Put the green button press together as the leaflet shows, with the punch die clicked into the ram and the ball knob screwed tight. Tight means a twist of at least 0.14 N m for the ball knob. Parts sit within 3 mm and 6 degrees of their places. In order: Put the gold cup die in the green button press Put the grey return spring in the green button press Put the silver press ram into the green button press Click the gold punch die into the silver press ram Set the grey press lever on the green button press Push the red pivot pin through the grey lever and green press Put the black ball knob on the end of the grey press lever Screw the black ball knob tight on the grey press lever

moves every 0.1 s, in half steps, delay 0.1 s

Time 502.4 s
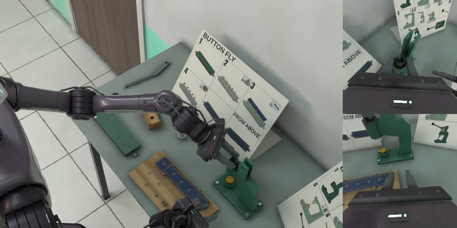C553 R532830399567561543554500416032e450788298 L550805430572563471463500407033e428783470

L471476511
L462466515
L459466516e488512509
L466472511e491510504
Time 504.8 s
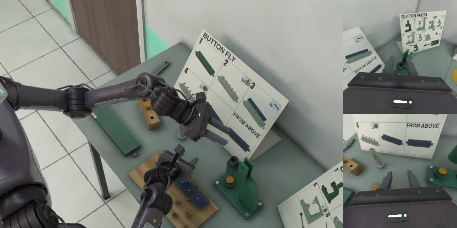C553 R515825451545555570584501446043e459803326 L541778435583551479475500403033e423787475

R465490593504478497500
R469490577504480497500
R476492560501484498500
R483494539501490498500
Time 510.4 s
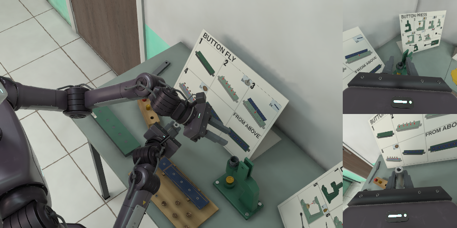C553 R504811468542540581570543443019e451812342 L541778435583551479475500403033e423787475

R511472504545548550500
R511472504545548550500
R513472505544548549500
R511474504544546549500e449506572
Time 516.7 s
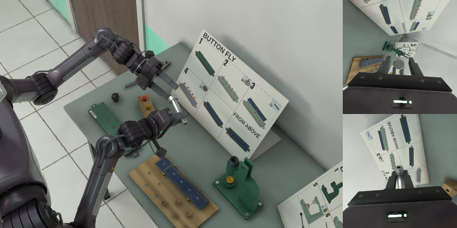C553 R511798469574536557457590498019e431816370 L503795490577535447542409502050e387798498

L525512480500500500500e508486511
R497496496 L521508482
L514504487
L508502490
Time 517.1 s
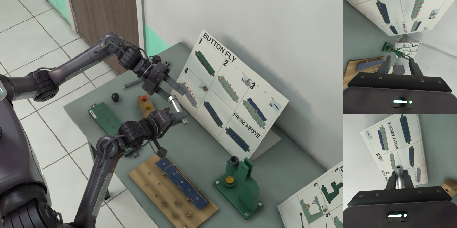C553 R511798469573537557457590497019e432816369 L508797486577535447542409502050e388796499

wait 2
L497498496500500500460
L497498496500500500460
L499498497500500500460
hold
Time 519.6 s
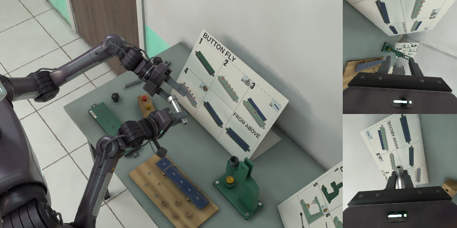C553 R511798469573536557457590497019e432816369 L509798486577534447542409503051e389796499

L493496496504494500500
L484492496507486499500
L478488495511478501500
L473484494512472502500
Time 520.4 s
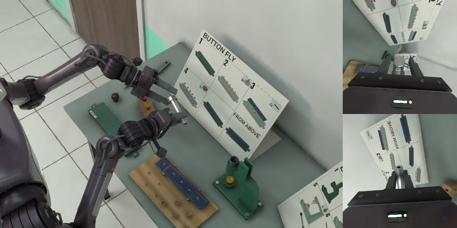C553 R511798469573536557457590497019e431816369 L501794485588541477543410502051e376803496

L489492496504490500500
L495496497503496499500
hold
hold
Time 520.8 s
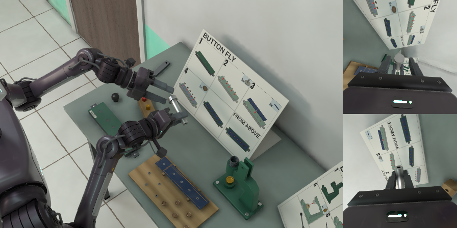C553 R511798469573536557457590497019e432816369 L499793485590542485542409502051e373804494

hold
L502500497
L505502496500498500500
L510504494502496501500
L511506492502496501500
L510504494
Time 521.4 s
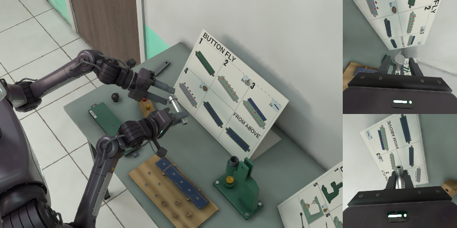C553 R511798469573536557457590497019e432816369 L500793485590542486543410503051e373804494

L507502495500498500500
hold
hold
hold
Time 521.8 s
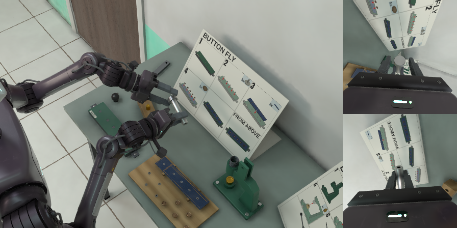C553 R511798469573536557457590497019e432816369 L502794485590542488543410503051e375805493

L498500499500500500460
L499500497500500500460
L497498496500500500460
hold
hold
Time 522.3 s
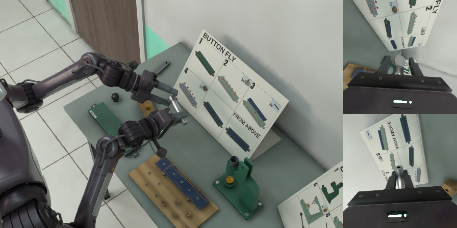C553 R511798469573536557457590497019e432816369 L502794485590542488543410503051e374805493

L499498497500500500464
hold
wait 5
R499498497501500498517
hold
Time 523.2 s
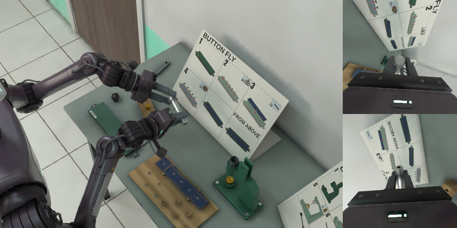C553 R511798469573536557457590497019e432816369 L502794485590542487543410503031e374805493

hold
L499498497502500501500
L499494497
hold
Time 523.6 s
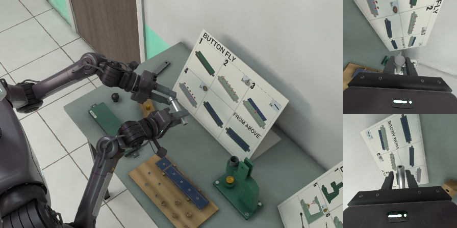C553 R511798469574536557458591497036e432816369 L502795485590543488543410503031e374805493

R492496493
R484492487
R476486478
R465480469
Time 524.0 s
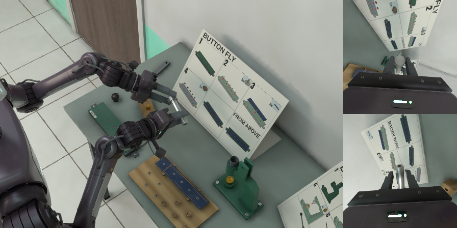C553 R509798468574536557458591497036e431816368 L502795485590543488543410503031e375805493

R463480468
R471486475
R483492486
R492496493
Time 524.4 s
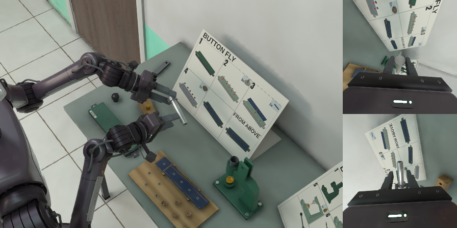C553 R502794463574536558458591497036e430817365 L502794485590543488543410503031e375805493

hold
hold
hold
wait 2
R500496496
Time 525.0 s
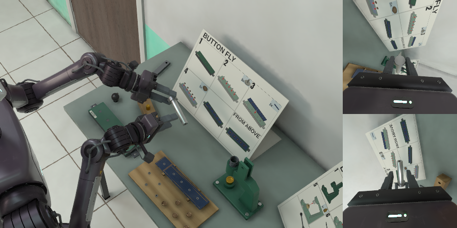C553 R501794462574536557458591497036e430817365 L502794485590543488543410503031e375805493

hold
hold
hold
R495502502496494495500 L507492492508506498500
R491508509489488487500 L518486485518514496500
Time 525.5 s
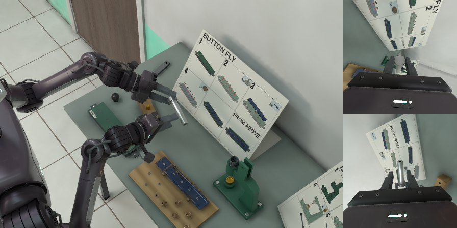C553 R502793462574536557458591497036e430817365 L502794485590543488543410503031e375805493

R484518521482476474500 L535478474535524494500
R478526531475464463500 L551470462550536491500
R472534539466456454500 L563462453561544488500e575460521
R466538545463450447500 L568458446567548487500e584450517
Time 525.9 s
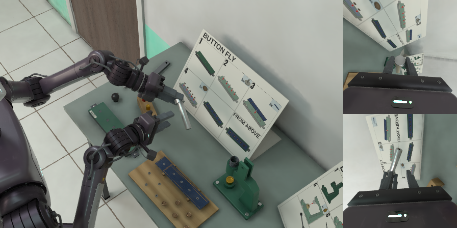C553 R499797467569531565477595479036e433817357 L509791480589543483537412472031e383800497

R463540546464448446500 L567460437567548487500e588444510
R463542546462448445500 L564460426566548488500e589440501
R461544545461448446500 L561464410563546489500
R461544545461448446500 L560464400559542489500
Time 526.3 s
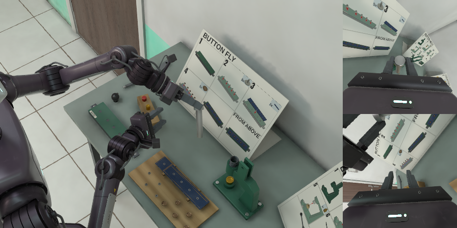C553 R491808479551528581534580451036e448814348 L526782464584548473506442418031e407784499

R462544543461448446500 L558466395556540490500
R462544543461446446500e556470522 L555468396553540491500
R463546541461448446500 L547472407548534492500
R463546541463450447500 L537476425539528492500
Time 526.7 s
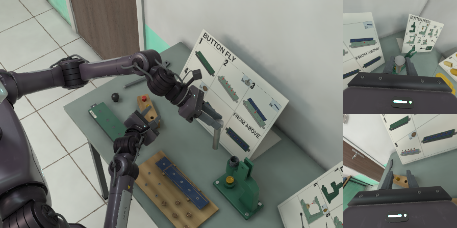C553 R483818489531537588579542455036e460807352 L540776442578554470476481405031e425768491

R469540535466456454500 L523482451526520494500
R476530528472464464500 L510488474515510497500
R481518517481476476500 L503492486505504498500
R488510509492486486500 L499494493501502498500
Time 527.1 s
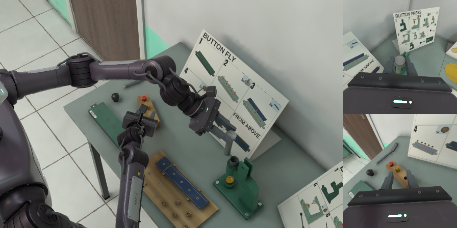C553 R478826495519549585596508474036e467802358 L545774433576557470464499407031e429762486

R494504503497494494500
R496500503 L497496498
R497498501 L497498498500500500500
hold
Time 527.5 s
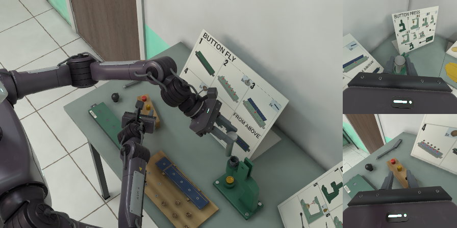C553 R477827497517551584598501480036e468800360 L545773432576557470464500407031e430762486

hold
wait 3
R497500501 L496496503
hold
hold
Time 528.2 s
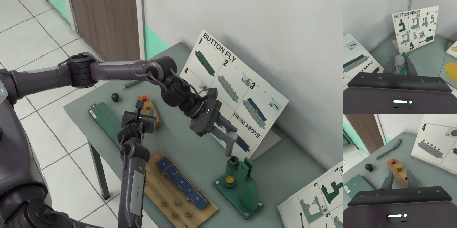C553 R477828497517551584598501480036e468800361 L545773433576557470463500407031e430762486

L496496500
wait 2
L499498497
L502498497
L503498495
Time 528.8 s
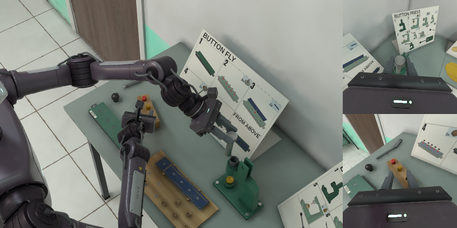C553 R477828497517551584598501480036e468800361 L545773432576557470463500407031e430762486

L505500496
L506500494
L506500494
L505500496
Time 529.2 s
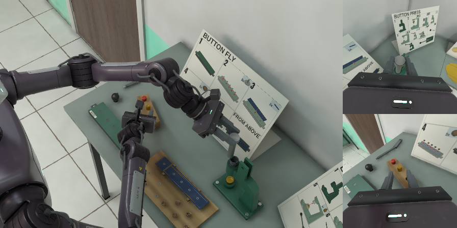C553 R477828497517551584598501480036e468800361 L547774431576557470463500407031e431761484

L505500496
L505500496499500497500
L506500494
L505502496
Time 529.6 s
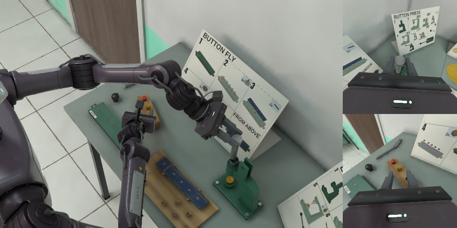C553 R477828497517551584598501480036e468800361 L549775431577557470463500407031e432761483

L503502495
L499504497
L498506499
L497508501
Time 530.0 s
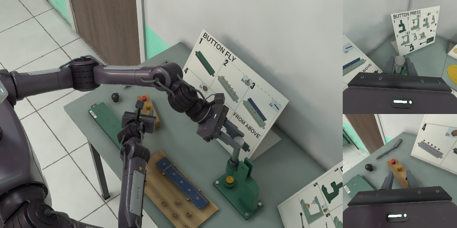C553 R477828497517551584598501480036e468800361 L550776430577556470463500407031e432761482

L496508500
L496508500
L496508500
L496508500
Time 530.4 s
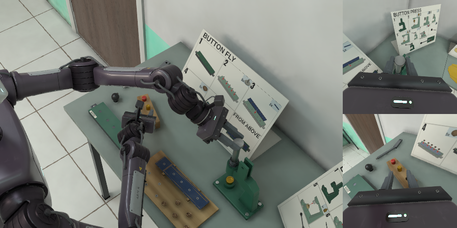C553 R477828497517551584598501480036e468800361 L550779430577557470463500407031e431763482

L497506498
L498506499
L497508501
L496508500
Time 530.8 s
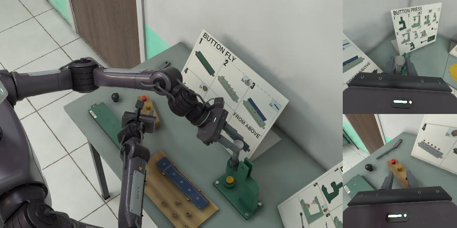C553 R477828497517551584598501480036e468800361 L550781430577557470463500407031e431763482

L496506500
L496506500
L497508498
L497508498
